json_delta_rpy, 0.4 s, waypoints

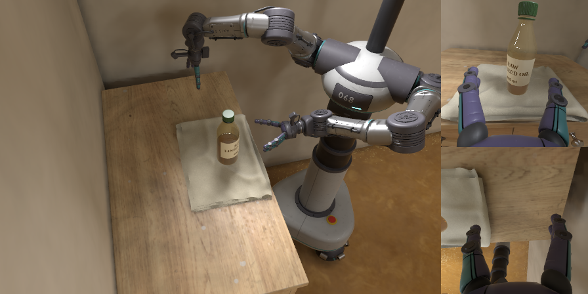R 273 -449 1015, 2 -7 -100, -67 -74 3, 83, tips 0 -50 96, 8 50 97, -8 49 97. L 356 -168 988, 66 -75 -8, -75 -66 0, 83, tips 0 50 96, 8 -50 97, -8 -49 97. Camera 1003 78 1790, -54 -32 -78, -51 86 0

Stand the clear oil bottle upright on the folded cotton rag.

{"right": {"position": {"x": 0.0, "y": -0.1, "z": 0.0}, "thumb": {"thumb_x": 0.0, "thumb_y": 0.2, "thumb_z": -0.4}, "index": {"index_x": 0.0, "index_y": -0.1, "index_z": 0.0}, "middle": {"middle_x": 0.0, "middle_y": 0.6, "middle_z": -0.2}}, "left": {"position": {"x": -13.8, "y": 50.7, "z": 15.7}, "rotation": {"roll": -0.1, "pitch": -0.1, "yaw": 0.0}, "thumb": {"thumb_x": 0.0, "thumb_y": -0.3, "thumb_z": 0.3}, "index": {"index_x": 0.0, "index_y": 0.1, "index_z": 0.0}, "middle": {"middle_x": 0.0, "middle_y": 0.1, "middle_z": 0.0}}}
